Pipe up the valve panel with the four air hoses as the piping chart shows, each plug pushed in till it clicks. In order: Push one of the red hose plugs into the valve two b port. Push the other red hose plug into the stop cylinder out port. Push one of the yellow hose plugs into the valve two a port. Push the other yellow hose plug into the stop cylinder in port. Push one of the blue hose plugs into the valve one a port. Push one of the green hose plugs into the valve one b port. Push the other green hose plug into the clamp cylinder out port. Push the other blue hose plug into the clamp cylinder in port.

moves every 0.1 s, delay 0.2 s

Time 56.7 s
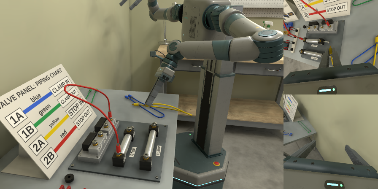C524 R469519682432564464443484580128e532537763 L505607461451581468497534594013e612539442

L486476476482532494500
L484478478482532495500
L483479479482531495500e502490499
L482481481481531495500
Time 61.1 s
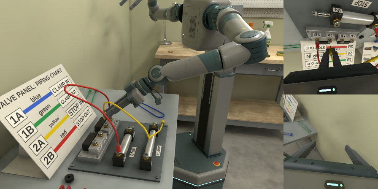C524 R469519682432564464443484580128e532537763 L462611442421560491512500401013e596542443

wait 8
L501503501
L501506501
L501509501
L501509500
L502509500
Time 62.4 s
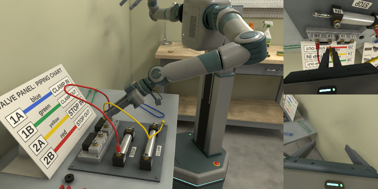C524 R469519682432564464443484580128e532537763 L462612442421560491512500401013e595543443

L502508500
hold
L501502500
hold
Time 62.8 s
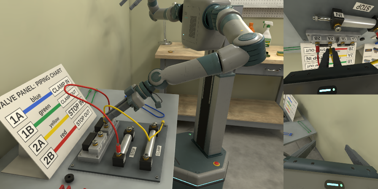C524 R469519682432564464443484580128e532537763 L462615442421560491512500401013e595544443

hold
hold
L501505501500500499500
L501509501
L501514502500500498500
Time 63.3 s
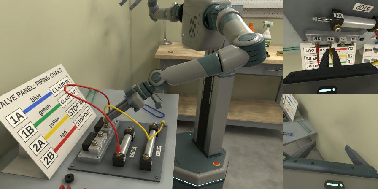C524 R469519682432564464443484580128e532537763 L462615442421560491512500401013e595545443

L501518502500500497500
L502516502
hold
hold
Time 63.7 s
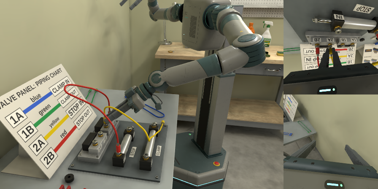C524 R470519682432563464443484580128e532537763 L462617442420560490512499401013e595546444

hold
hold
L502506502
L502502502
L501501502
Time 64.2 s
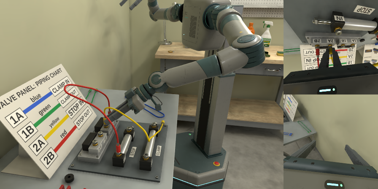C524 R470519682432564464443484580128e532537763 L462618442421560490512500401013e594546444

L501500502501501498515
hold
hold
L502498501500500499500
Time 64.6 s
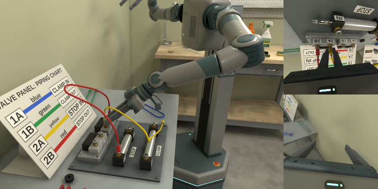C524 R469519682432564464443484580128e532537763 L462618442422562491512500401028e594545443

L503497501
L507494501
L514488502
L524480503
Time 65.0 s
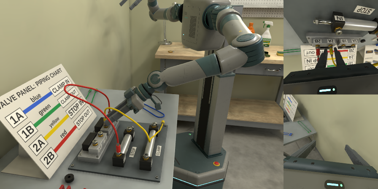C524 R469519682432564464443484580128e532537763 L463618443422562491511500401028e594545443

L534473504
L544466506502500500500
L550462507505499498500
L549466509512497495500
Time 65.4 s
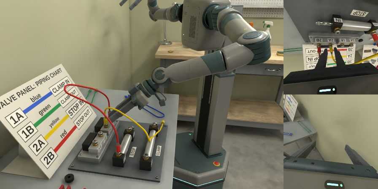C524 R469519682432564464443484580128e532537763 L470612443422562491512500401028e604540442

L543474510520495491500
L538483512526493488500
L533488513529492486500
L532492515530491484500
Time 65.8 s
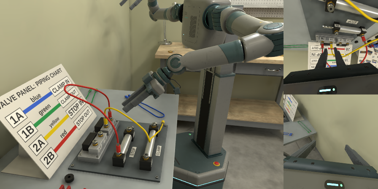C524 R470519682432564464443484580128e532537763 L484602445426567496516512402028e616533442

L531494516530491483500
L531495516529490481500
L531498517528489480500
L530500516526488479500
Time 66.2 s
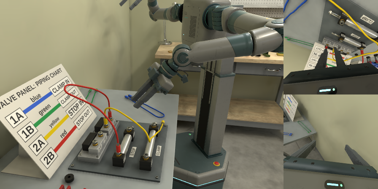C524 R469519682432564464443484580128e532537763 L494600449438578512530537412028e619531442

L530503516525488478500
L529505516523487477500
L529508516522487476500
L528510516521487475500
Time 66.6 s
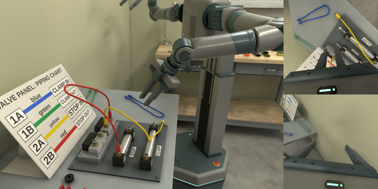C524 R469519682432564464443484580128e532537763 L503601454454584527550550430028e618531442

L527512515520487474500e480502498
L525514515518486473500e477503498
L524516515517486472500e472503498
L522519515515487471500
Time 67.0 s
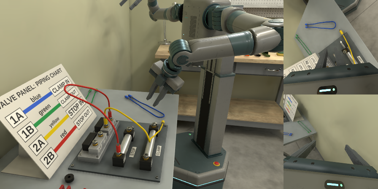C524 R469519682432564464443484580128e532537763 L512604458472587542573547450028e613532442

L521521514514487470500
L520524513513487470500
L518526512511488470500
L515529511508490474500
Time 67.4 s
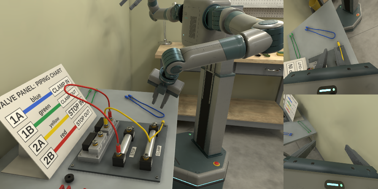C524 R469519682432564464443484580128e532537763 L518610463492584553591528469028e604534441

L512531510506492479500
L509529509504495486500
L506524506
L504516504
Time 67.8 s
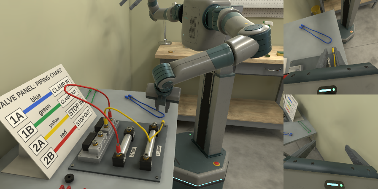C524 R469519682432564464443484580128e532537763 L523619466508579561598505481028e595538442

L502509502
hold
hold
hold
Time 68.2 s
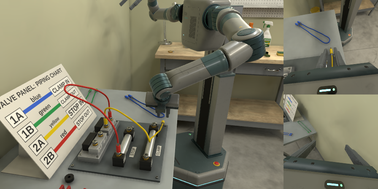C524 R469519682432564464443484580128e532537763 L524625467511578562598500482028e593540443

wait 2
L501503501498499500500
L501507502495499501500
L502514503493499501500
L502518505491498501500
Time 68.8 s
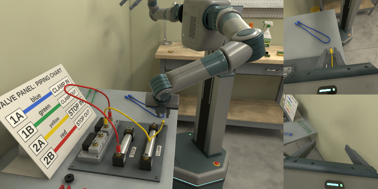C524 R469519682432564464443484580128e532537763 L524625467511578561598500483028e594540443

L502521506
L502521507496499501500
L502518506
L501513505
